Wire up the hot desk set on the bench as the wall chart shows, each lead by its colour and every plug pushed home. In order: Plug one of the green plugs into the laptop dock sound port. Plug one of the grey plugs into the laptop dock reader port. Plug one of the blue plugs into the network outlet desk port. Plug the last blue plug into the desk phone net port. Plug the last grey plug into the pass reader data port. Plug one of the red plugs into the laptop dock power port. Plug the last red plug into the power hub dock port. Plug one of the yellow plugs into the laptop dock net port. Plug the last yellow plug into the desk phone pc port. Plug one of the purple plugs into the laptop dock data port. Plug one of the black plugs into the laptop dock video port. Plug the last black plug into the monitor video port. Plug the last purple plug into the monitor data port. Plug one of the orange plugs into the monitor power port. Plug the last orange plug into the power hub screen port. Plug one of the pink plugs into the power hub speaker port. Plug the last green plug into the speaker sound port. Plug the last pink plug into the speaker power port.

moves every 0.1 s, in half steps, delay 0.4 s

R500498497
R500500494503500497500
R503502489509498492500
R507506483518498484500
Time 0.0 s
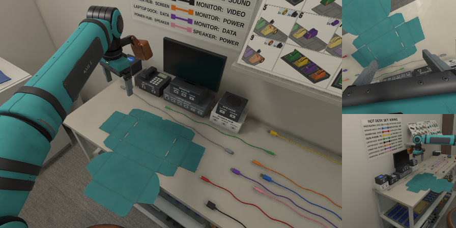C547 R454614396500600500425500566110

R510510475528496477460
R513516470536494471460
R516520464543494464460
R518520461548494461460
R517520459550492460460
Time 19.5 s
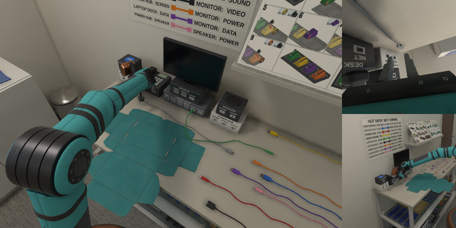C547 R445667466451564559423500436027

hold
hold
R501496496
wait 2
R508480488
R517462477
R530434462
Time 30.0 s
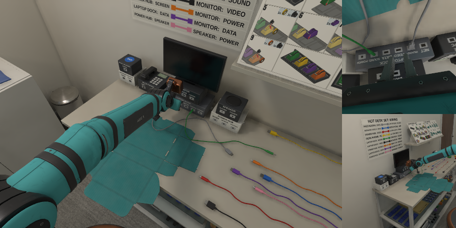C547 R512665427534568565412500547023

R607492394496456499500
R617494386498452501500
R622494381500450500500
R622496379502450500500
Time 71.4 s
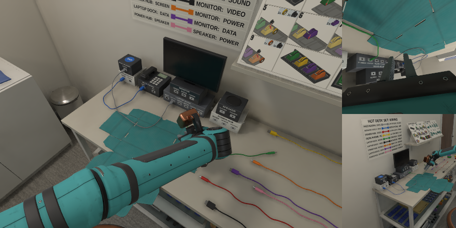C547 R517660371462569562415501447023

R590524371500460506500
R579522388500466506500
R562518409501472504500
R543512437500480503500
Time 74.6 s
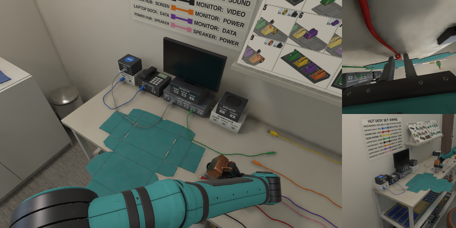C547 R536680337435563541447500415023

hold
R497486502
R497466507500502500500
R497450521500512500500
R496444545499526498500
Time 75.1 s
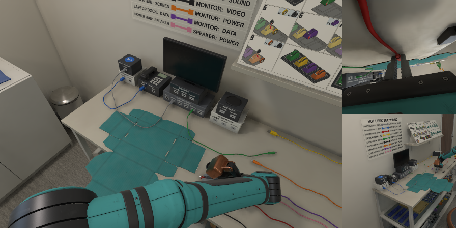C547 R536680337435564541447500415010

R495448573498542497500
R495454594497556495500
R496460605496564495500
R494466609496568496500
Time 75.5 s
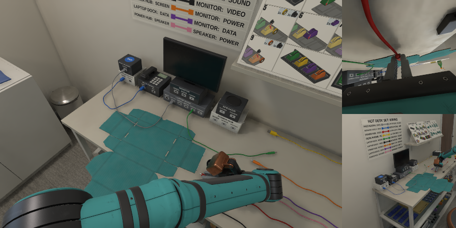C547 R536675339436564543444500417010

R496472609498570496500
R496478609498570496500
R497484608498570496500
R497488607497570496500
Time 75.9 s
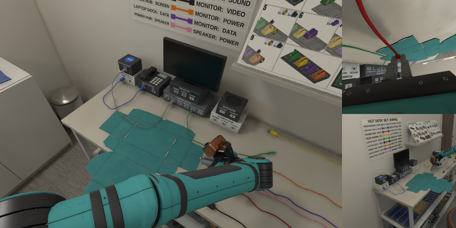C547 R535667355455567559420499440010

R496492607499570497500
R496492607501570498500
R498494607502570498500
R498500606502570498500
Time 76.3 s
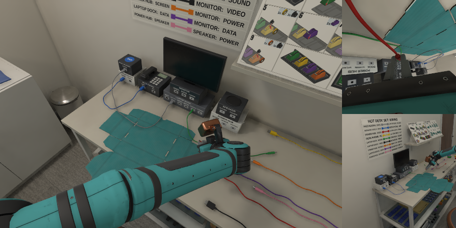C547 R535665373481569570403499474010

R498504602504566498500
R497506595506560497500
R498508586509554496500
R499512578509548495500
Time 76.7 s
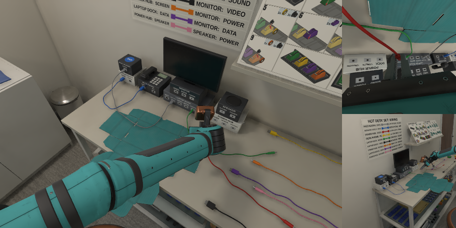C547 R535665390508570571401499512011

R499514569510540494500
R501522559508530494500
R506530549507520496500
R508532537
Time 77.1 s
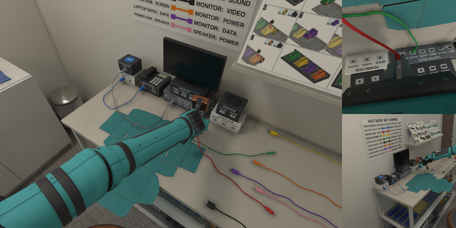C547 R535666403529568568408499539011

R511532524
R506522513
R503510505
hold
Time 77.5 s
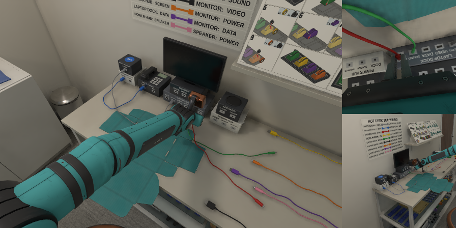C547 R535671413542564564416500555011

hold
hold
hold
R501498497
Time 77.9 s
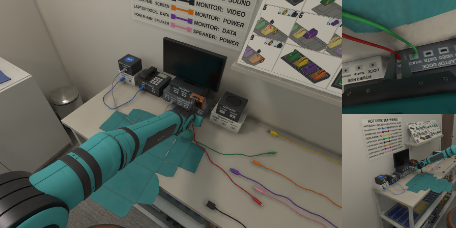C547 R536674415542564564416500555011

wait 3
R502496499
R504496502
R506496506
R507496510499502498500
R507496510
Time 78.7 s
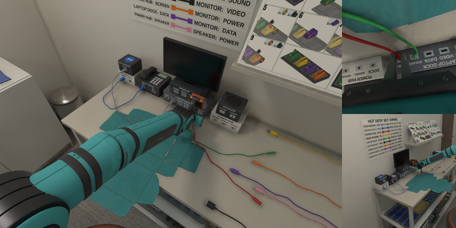C547 R537674415542564564416500555011

R507496510
R507498510500500500500
R509498511
R509498513
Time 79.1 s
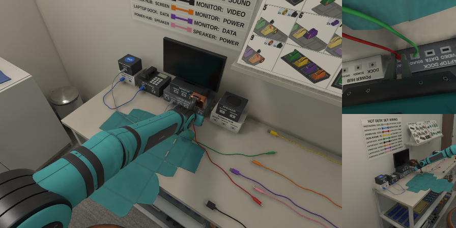C547 R538674416542564564417500555011

R509498513
R511498512
R511498512
R509498511
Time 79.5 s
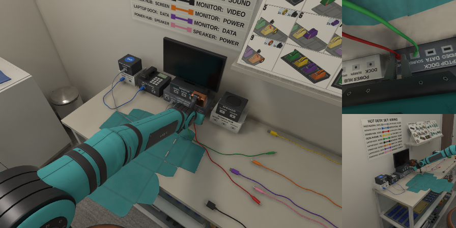C547 R538674418542564564417500555011

R511498512
R499498498500500500500
R501498497502500499500
hold
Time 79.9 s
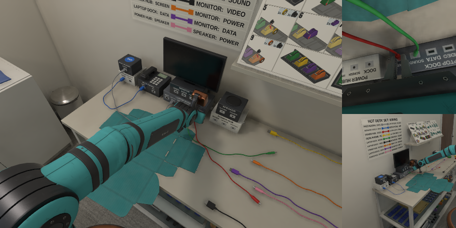C547 R539674419542565563417500555011

hold
hold
hold
R501496497502500499514
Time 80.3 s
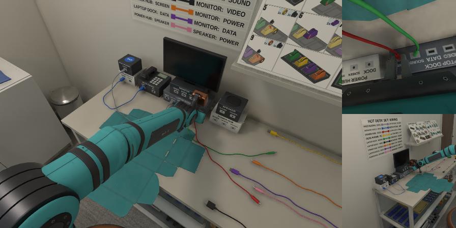C547 R539674419542565563417500555011

R501496497502500499508
hold
hold
hold
R494484492
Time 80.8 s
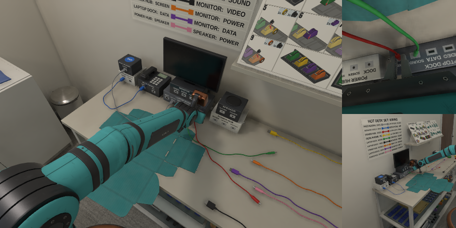C547 R539674419542565564417500555019

R491470482
R491452465498508501500
R498446446497518502500
R510454428495532503500
R526468415493542505500
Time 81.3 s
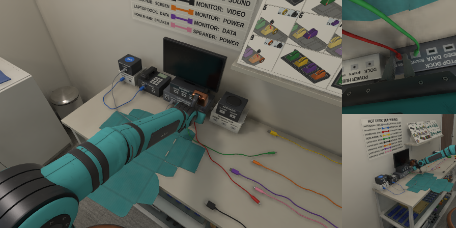C547 R539673418542564564417500555019

R536478406494552505500
R542484399495558504504
R542486395497562503500
R539488395496564502500
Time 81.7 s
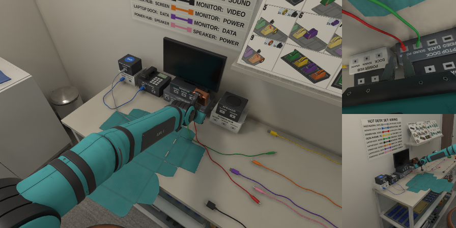C547 R539666410547566558423500563019

R540490396497564500500
R538492397497566501500
R536492397498566499500
R533494399499566497500
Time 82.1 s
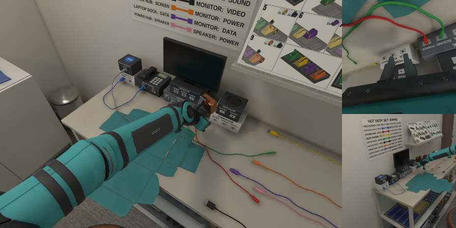C547 R545664395561569540446499584023

R531496401499564498500
R530496402499564496500
R529498402498564496500
R528498402498564496500
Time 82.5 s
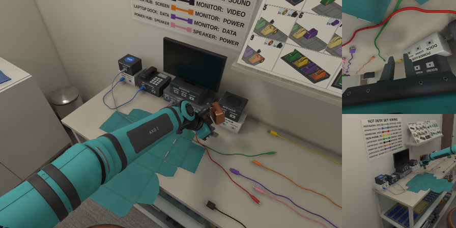C547 R552662377571569513482500598023

R526498401498564496500
R525498400497564496500
R523498401497564497500
R522498403496564495500
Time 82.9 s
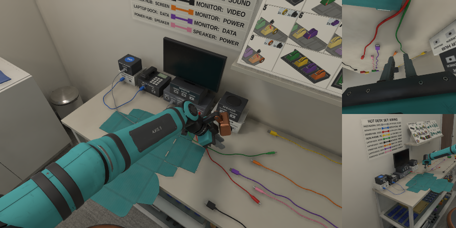C547 R556662363573568491513500599023

R521498407494562496500
R518498414494556497500
R514498429496548498500
R510500443496538498500
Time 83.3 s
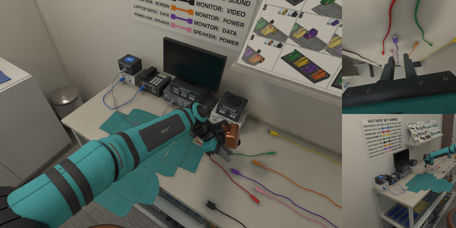C547 R561662346565566463550499587023

R506498462497526500500
R502500477
hold
R498498496
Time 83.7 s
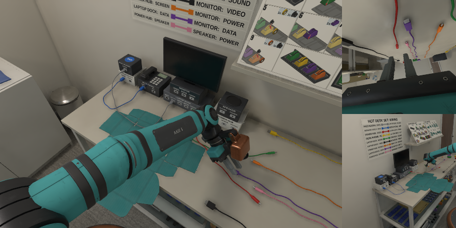C547 R564662335555564447570500571023

hold
hold
R513508488
R529522472500502500500
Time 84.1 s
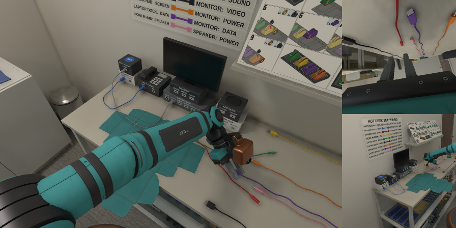C547 R564662331550564441576500565023

R553542451
R570556436
R572562433
R566560440
R547552456501500498500
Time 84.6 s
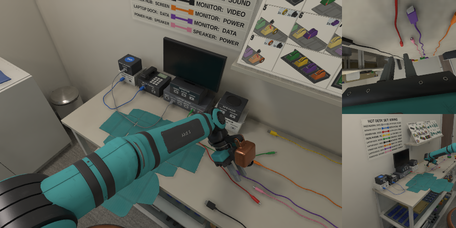C547 R567664329550564441576501565023

R530542470
R515530482
R506520490
hold
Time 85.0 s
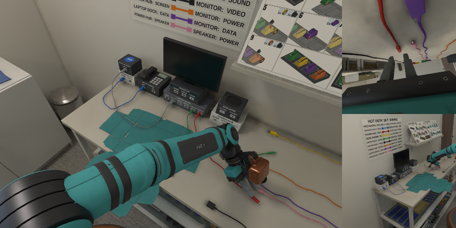C547 R578674319549564441577501564023

hold
hold
hold
hold
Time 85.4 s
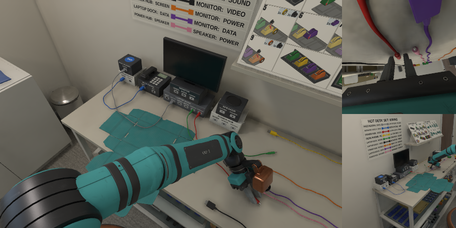C547 R582679316549564441577500564023

hold
R497498500
hold
hold
R497498500500500500477
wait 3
R497486500
R497468500500498500500
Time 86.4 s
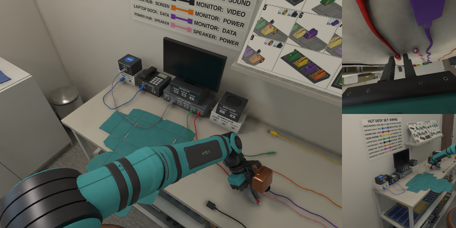C547 R581679316549564441577500564011

R494452513500490500500
R490446533502476501500
R483450557503460503500
R479454573504448504500
R475462583506442506500
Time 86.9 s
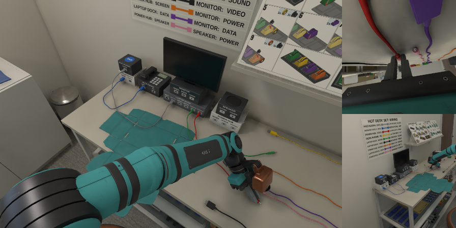C547 R581677316550564441576500565011

R474470590505438506500
R473478593505436507500
R472482594503434505500
R472484593503434505500
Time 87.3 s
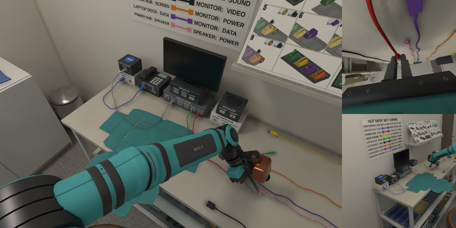C547 R579670323558565451564501577011

R471486594504436505500
R470490595504436505500
R467492597503436506500
R465494598502434504500
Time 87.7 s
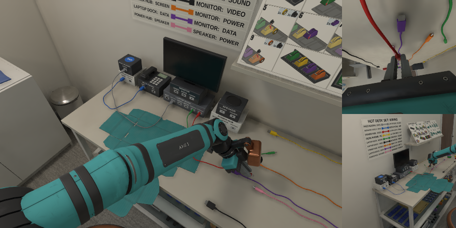C547 R575666338568568474535501594011

R465494596502434502500
R462496597502434500500
R460500599502436500500
R458502603502436499500
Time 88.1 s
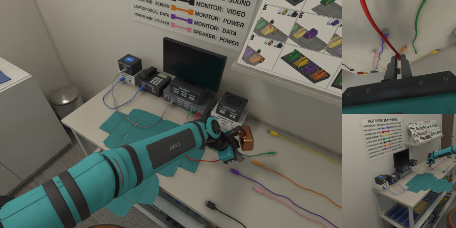C547 R571665353571570499501501600011

R456504603503436497500
R456506603504436495500
R456508599506440494500
R458508595509446494500
